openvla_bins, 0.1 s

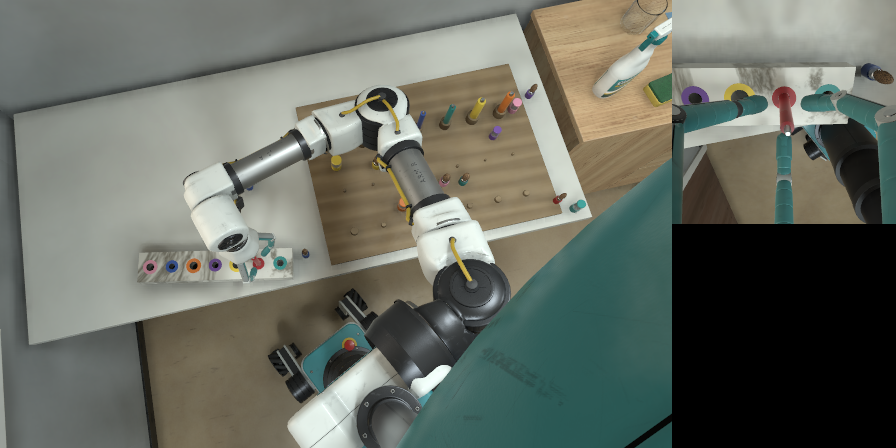R -189 80 1138, 4 27 96, 88 45 -16, 36, tips 0 -24 199, 21 12 200, -21 12 200. Base. Camera 1212, 0 -26 -97

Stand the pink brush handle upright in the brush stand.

128 127 126 128 128 128 53 128 128 128 128 128 128 128 128 128 128 128 128
